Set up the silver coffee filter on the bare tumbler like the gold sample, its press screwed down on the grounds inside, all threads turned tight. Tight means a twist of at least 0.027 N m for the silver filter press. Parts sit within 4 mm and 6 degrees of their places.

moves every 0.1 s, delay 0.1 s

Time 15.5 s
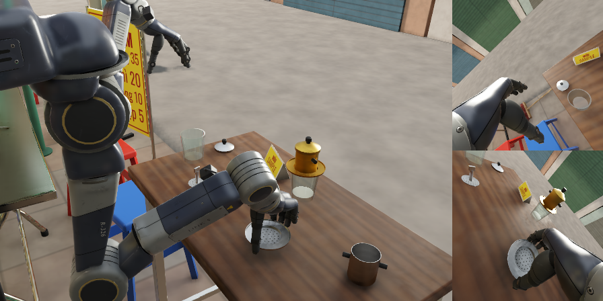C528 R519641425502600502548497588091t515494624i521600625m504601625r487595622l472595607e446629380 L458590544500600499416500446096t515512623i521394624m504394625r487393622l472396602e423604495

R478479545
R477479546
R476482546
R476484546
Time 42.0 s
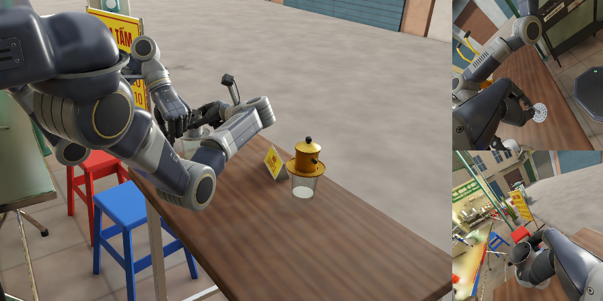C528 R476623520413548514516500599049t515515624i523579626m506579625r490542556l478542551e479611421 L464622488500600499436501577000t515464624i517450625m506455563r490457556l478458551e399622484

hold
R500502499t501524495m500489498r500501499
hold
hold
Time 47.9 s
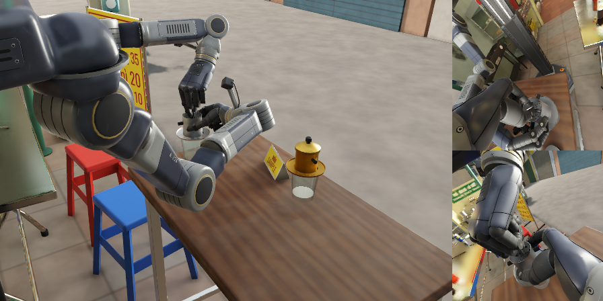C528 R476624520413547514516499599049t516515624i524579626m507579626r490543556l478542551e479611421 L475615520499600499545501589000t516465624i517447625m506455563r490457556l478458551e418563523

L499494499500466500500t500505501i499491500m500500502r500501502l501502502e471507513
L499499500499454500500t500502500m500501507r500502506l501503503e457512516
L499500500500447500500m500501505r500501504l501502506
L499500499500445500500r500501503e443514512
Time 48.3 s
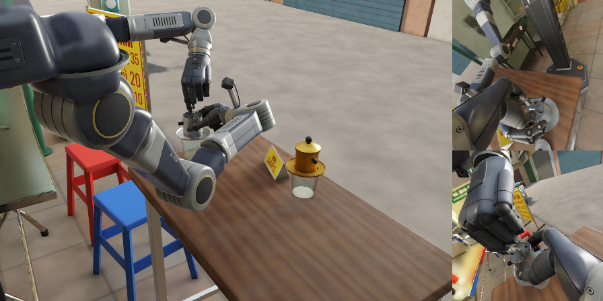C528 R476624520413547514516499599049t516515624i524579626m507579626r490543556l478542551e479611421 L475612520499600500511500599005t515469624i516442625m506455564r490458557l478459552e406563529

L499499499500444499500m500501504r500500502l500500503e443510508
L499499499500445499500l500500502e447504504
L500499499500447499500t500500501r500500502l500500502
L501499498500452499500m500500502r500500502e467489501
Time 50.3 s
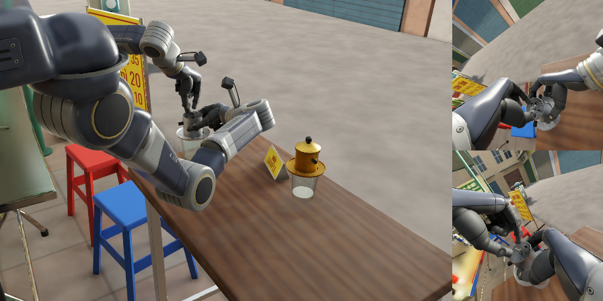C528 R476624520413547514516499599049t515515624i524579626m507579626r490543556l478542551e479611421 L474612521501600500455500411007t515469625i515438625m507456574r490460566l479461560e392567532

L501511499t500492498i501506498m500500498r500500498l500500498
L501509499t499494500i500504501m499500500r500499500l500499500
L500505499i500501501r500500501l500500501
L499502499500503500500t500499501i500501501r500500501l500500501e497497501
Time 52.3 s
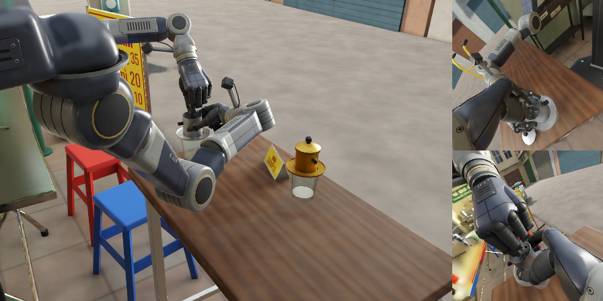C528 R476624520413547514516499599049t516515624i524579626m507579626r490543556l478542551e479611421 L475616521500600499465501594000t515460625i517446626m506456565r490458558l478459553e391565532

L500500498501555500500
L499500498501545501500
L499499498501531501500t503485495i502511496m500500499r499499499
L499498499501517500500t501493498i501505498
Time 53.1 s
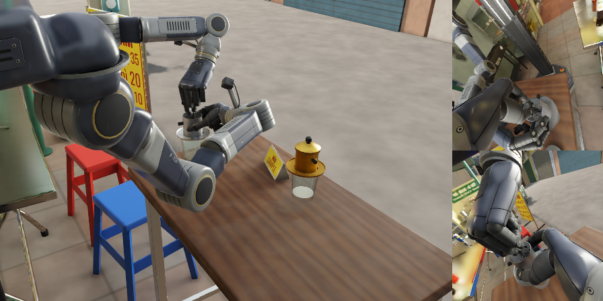C528 R476624520413547514516499599049t516515624i524579625m507579626r490543556l478542551e479611421 L475614520500600499545501589000t515463625i516446626m506455564r490458557l478458551e418560524

L500495499501470500500t500506499i499492500m500501503r500501502l501502502e476505512
L499500500501456500500m500501505r499501504l501502503e460510517
L498501500500448500500t500504500m500499505l500502506
L499499500500445500500m500499504e444511514
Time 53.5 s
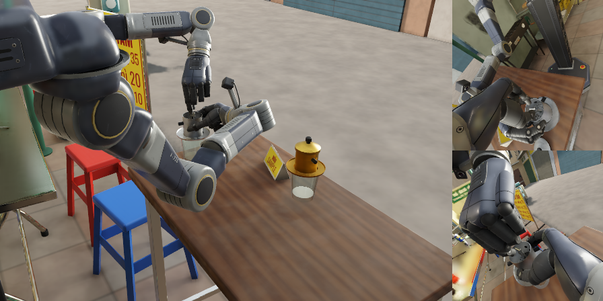C528 R476624520413547514516499599049t516515624i524579625m507579626r490543556l478542551e479611421 L475612520499600500498500600006t515468624i516439625m506456568r490459560l479460554e408561529

L500499500500444500500m500499503r500500502e444505510
L500500499500445499500r500500502l501500502
L499500499500446499500m500500502r500500502l501500502e453493503
L500499498500451499500r500500502e465476502
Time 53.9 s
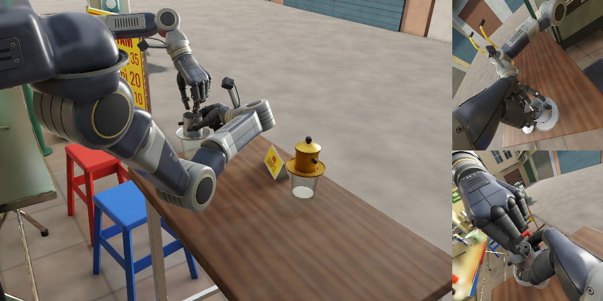C528 R476624520413547514516499599049t516515624i524579625m507579626r490543556l478542551e479611421 L475612521499600500425499566008t515469624i516437625m506455571r490459563l479461558e384563533

Re501499501 L500499498500458499500r500500502
L500500499501462499500m500501501
L500500499501465499500
L500500498500467500500m500501501r500501501e503476499
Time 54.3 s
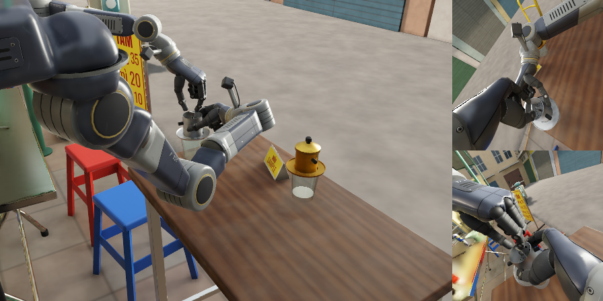C528 R476624520413548514516499599049t516515624i524579625m507579626r490543556l478542551e479611421 L475612521500600500400500509008t515469624i516437625m506456573r490459565l479461559e373550534

L500499498499467500500m500500501e508495500
L500500498500465500500m500500501e511518502
Re501502501 L501500498500459500500e519540503
L501498500501453499500e530545501
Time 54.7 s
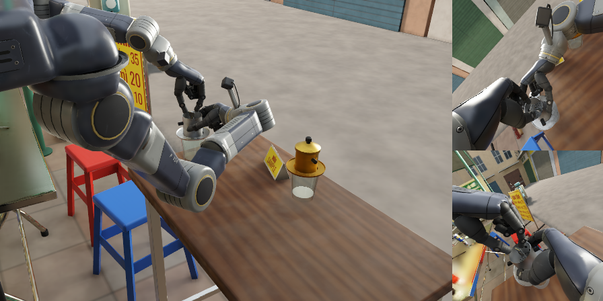C528 R476624520413547514516499599049t516515624i524579625m507579626r490543556l478542551e479611421 L474612521500600500409500459007t515469624i516437625m506456574r490460566l479461559e375548534

L500498500501452500500
L500499499500457500500
L500500499501473501500
L499500499501489501500
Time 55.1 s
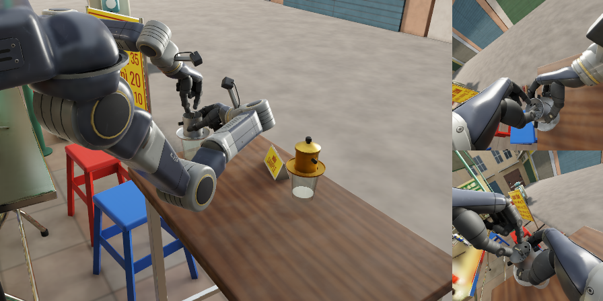C528 R476624520413547514516499599049t516515624i524579625m507579626r490543556l478542551e479611421 L475612521502600500451501413007t515469624i516437625m506456574r490460566l479461559e389560533

hold
hold
L500506499
L501511499t500495499i500505499
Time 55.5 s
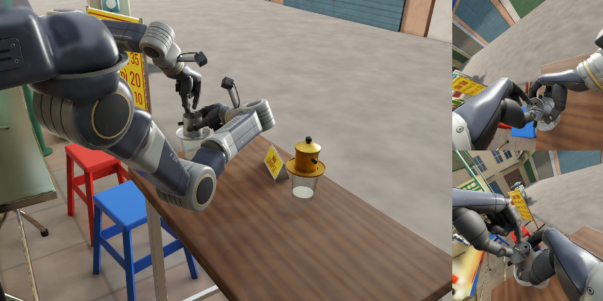C528 R476624520413548514516499599049t516515624i524579625m507579626r490543556l478542551e479611421 L474612521501600501456501410007t515469624i516437625m506456574r490460566l479461559e393561533

L500510499t500497500i500503500e500502500
L499505500500501500500t500495500i500504500
L499501499500504500500i500503501
L500500499500510500500t500496500i500504500
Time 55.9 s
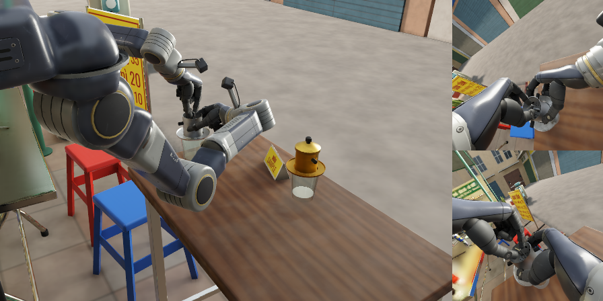C528 R476624520413547514516499599049t516515624i524579625m507579626r490543556l478542551e479611421 L474615521501600500454501411002t515465624i516441625m506456574r490460566l479461559e393562533

L500500499500528500500t500496500i501505500
L499500499500544500500t500496500i501506499e459495503
Rt501524495i499488498 L499499499500548500500t500498500i500501500e462483502
Re501499502 L498500498499545500500t500496498i501506497e473466501
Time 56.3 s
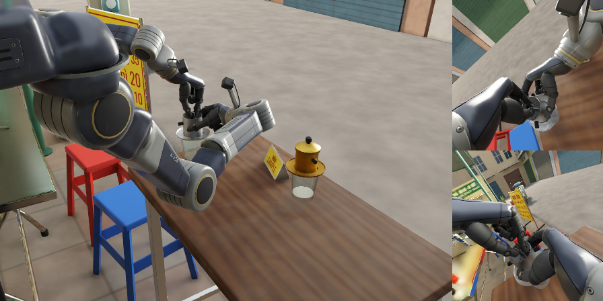C528 R476624520413547514516499599049t516515624i524579625m507579626r490543556l478542551e479611421 L475616521500600500419500441000t515462625i516444626m506456574r490460566l479461559e382561534

L499500499499541500500t500494498i501508497m500500498r500500498l500500498e483465499
L500499500500537499500t501495498m500500497r500500497
L500499499500534499500m500500497l500500497
Re501499501 L499499499499534500500t501494498i501508497m500500497r500500497e500518500
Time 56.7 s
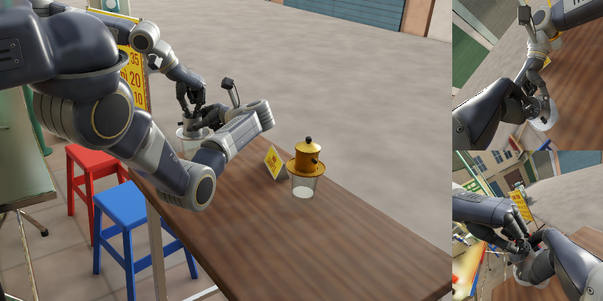C528 R476624520413547514516499599049t516515624i524579625m507579626r490543556l478542551e479611421 L475616521500600500400500497000t515461624i516445625m506456572r490460564l479461558e373550534

L499499499499536500500t501492497i501509497m500500497l501499498e507520500
Re501499501 L500499499500537499500t501491497i502510496m500500497r500500497l501499498
L501500499500540499500t501490497i502511496m500500497l501499498e524520500
R500501498 L500499499500547500500t501489496i502512495m500500497r500499497l500500498
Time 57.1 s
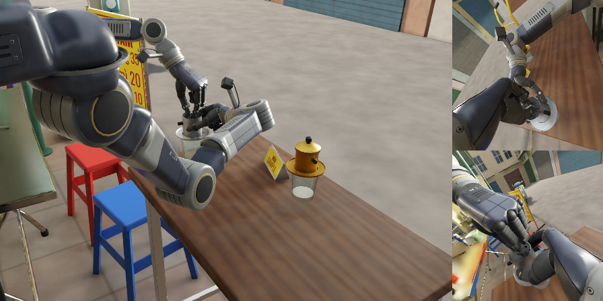C528 R476625520413547514516499599049t517515624i524579625m507579626r490543556l478542551e479610421 L475616521500600499413501548000t515460624i516446625m506456568r490460561l479460555e375559534

L500499499501553500500t502488496i502513495m500500497l500500498
L500500498501555500500m500500497r500499498e555502493
L500500498500556500500
L500500498501556501500t502487495m500499498r500499498l500499499e563490483
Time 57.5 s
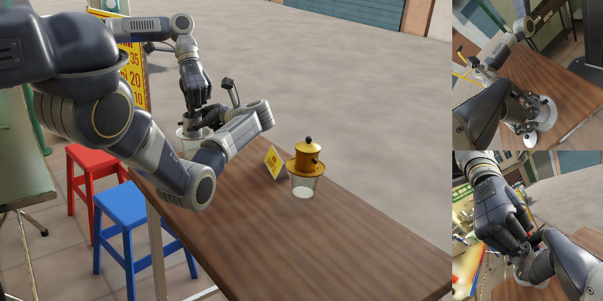C528 R476624520413548514516499599049t516515624i524579625m507579626r490543556l478542551e479611421 L475616521500600499473501596000t515460624i516447625m506456565r490459558l479460553e393563532

L500500498501552501500
L500499498501540501500
L500499499501526500500t501491497i501508497
L499498499501513500500t500497499i500502499
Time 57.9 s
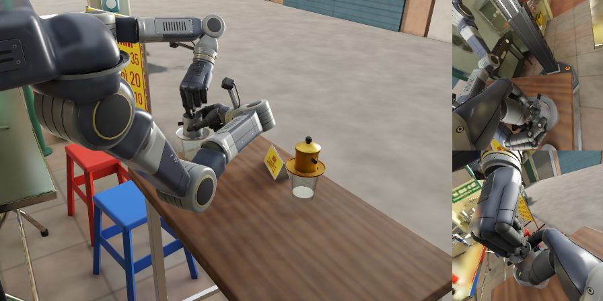C528 R476624520413547514516499599049t516515624i524579625m507579626r490543556l478542551e479611421 L475616520500600499539501592000t515461624i517447625m506455563r490458557l478459552e415560525

L499496499t500501500i500499500r500500501e508494497
L499491500t500502500i500497500
L500487500502496500500t500502500i500496500
L499491499501480500500t500504500i499495500m500501501l500501501
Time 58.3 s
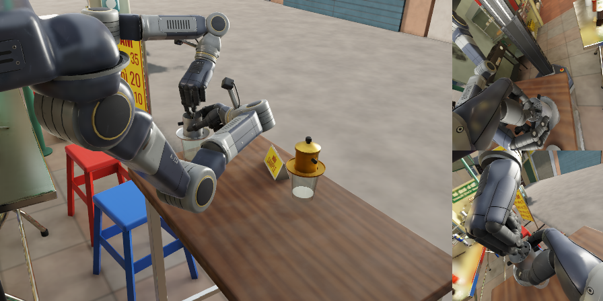C528 R476624520413547514516499599049t516515624i524579625m507579626r490543556l478542551e479612421 L475613520500600499544501590000t515463624i516445625m506455563r490458557l478459552e418558524

L499497499500464500500t500505500i499494500m500501505r500501504l500500503e469505515
L498500500500453500500i499495500m500502507l500501503
L498500500500447500500m500500505e446508517
L499500500500444500500t500501500m500500502r500500502l501502503
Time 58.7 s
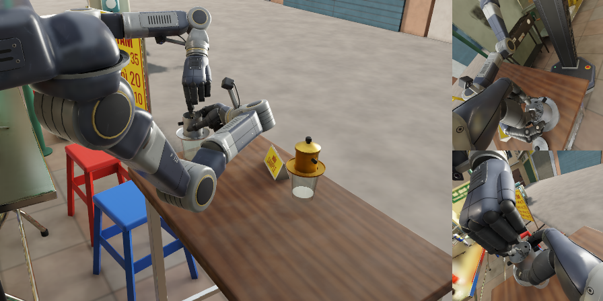C528 R476624520413547514516499599049t516515624i524579625m507579626r490543556l478542551e479611421 L475612520499600500490500599005t515468624i516439625m507456569r490459561l478460555e405560530

L500500499500444500500i500499500m500500502r500500502l501502503e445503508
L500499498500445499500m500500502e449493505
Rt499524495 L500499498500447499500r500500502l500500502
L500500499500454499500m500500502r500500502e472473500
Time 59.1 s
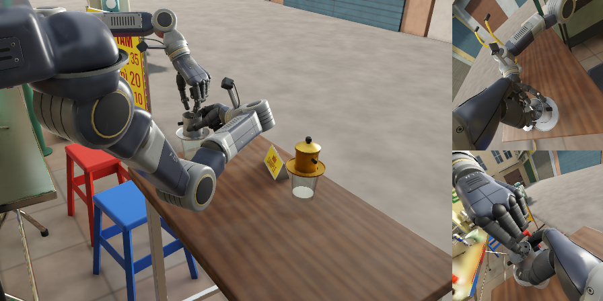C528 R476624520413547514516499599049t516515624i524579625m507579626r490543556l478542551e479611421 L475612521499600500420499560006t515469624i516438625m507456571r491459563l479462558e382559534

L500499499501461499500m500500502e485461498
Re501499501 L500500499501465499500r500500502l500500501
L500500498500467500500m500500502e503464496
L500499498499468500500e506481498
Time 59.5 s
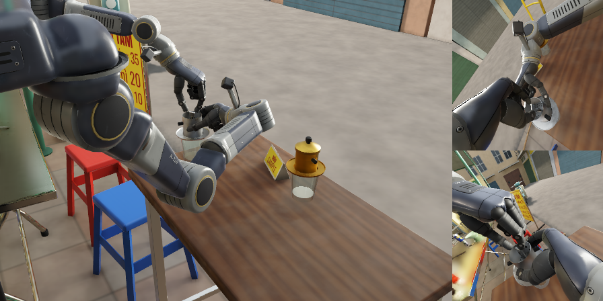C528 R476624520413548514516499599049t516515624i524579625m507579626r490543556l478542551e479612421 L475612521500600500400500506007t515469624i516438625m507456573r491460565l479461559e374544533

L500501498500469500500e507502501
L500500499500467500500e508520504
L501499499500460499500e516536505
L501499500501454499500e530533503
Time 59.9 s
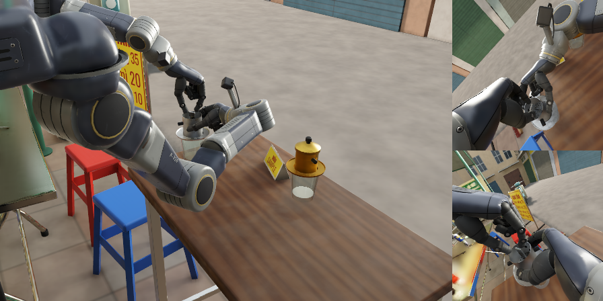C528 R476624520413548514516499599049t516515624i524579625m507579626r490543556l478542551e479611421 L474612521500600499409499458007t515469624i516438625m507456574r491459566l479461559e376543533

L501499500501454500500
L500499499500458501500
L500499498500473501500
L500500498501489501500
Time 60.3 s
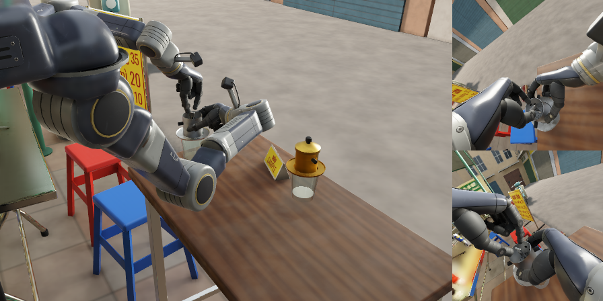C528 R476624520413548514516499599049t516515624i524579625m507579626r490543556l478542551e479611421 L475612521501600499451500413007t515469624i516438625m507456574r491459566l479461559e390552533

hold
hold
L499505500t500499500i500501500
L499510499t500497499i500502499m499500499e500503501
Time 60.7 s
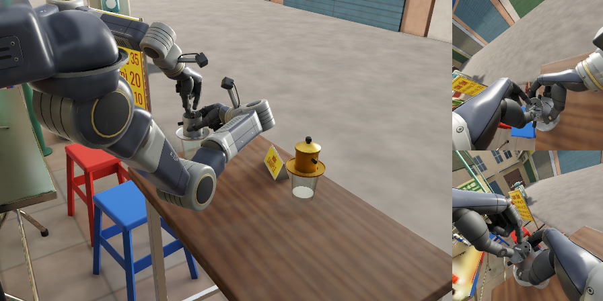C528 R476624520413548514516499599049t516515624i524579625m507579626r490543556l478542551e479611421 L474612521500600500456501410007t515469624i516438625m507456574r491459566l479461559e394553533

L500509499t500497500i500501500m499500500e501502500
L500504499500501500500t500496501i500502501
L499501499500504500500t500497501
L499501499500510500500t500496500i500503500
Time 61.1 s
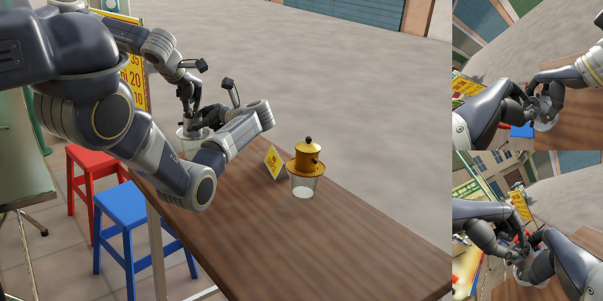C528 R476624520413547514516499599049t516515624i524579625m507579626r490543556l478542551e479611421 L474616521500600500454500411002t515465625i516439625m506457574r491459566l479461559e394554533

L500501499500527500500t500494500i501506500e473499504
Re500498502 L500500499500544500500e459495503
L499499499500547500500t500495500i501505500e463483501
L498500498499543500500t500495498i500505498e475469498
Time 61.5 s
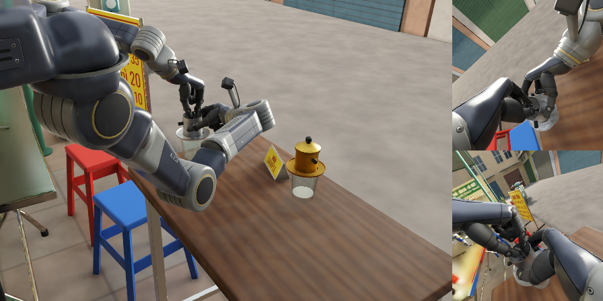C528 R476624520413548514516499599049t516515624i524579625m507579626r490543556l478542551e479611421 L475616521500600500419500441000t516461625i516442626m506456574r491459566l479461559e383553534

L499500498499539500500t500493497i501508497m501500497r499500498l500499498e486463496
L500500499500534499500r500500497l501499498e494477496
L500499501500531499500t501495498m500500497l501500497
L500499500499530499500t501494498i501507497m500500497r500500497l501500498
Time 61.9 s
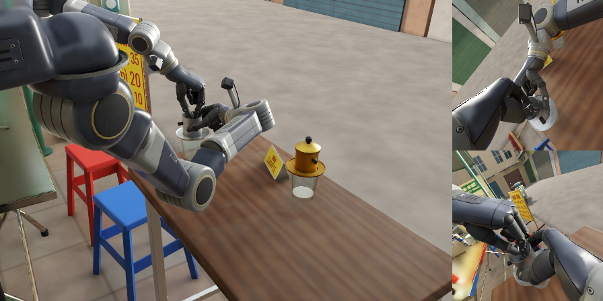C528 R476624520413547514516499599049t516515624i524579625m507579626r490543556l478542551e479611421 L475616521499600500400499493000t515460624i516444626m507456572r490459564l479461558e376540533

L500500500499531500500m500500497r500500497l500500498
L500499499500536500500t500490497i501509497m500500497l500499498e506535503
L500499498500539499500t501489496i502510497m500500497r500499497l500499498
L500499499500544500500t501488496i502511497m500500497l500499498e528524500
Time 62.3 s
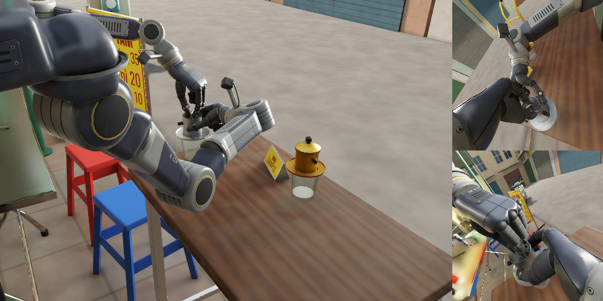C528 R476624520413547514516499599049t516515624i524579625m507579626r490543556l478542551e479612421 L475616521500600499409500542000t515460624i516445625m506456568r490459561l479460555e375553534

L500499499501551500500t501487496i502512496m500500497r500499498l500499498
L501500498500555500500t502486495i502513495r499499498l500499498e554507495
L500500498500556500500t502485495i502514495m500499498r499499498
L500500498501556500500
